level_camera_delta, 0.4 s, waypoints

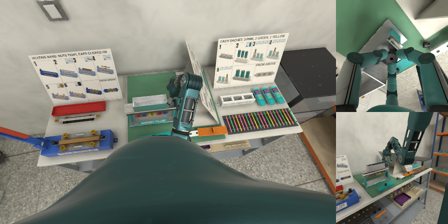R 32 660 416, -11 99 1, 39 5 -92, 18, tips 0 -18 151, 15 9 151, -14 8 150. Base. Head -7 62. Camera 824, 0 88 47, 100 0 0

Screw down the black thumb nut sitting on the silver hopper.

R500500501500464500505t500497500i502502501m497502500 B500500500
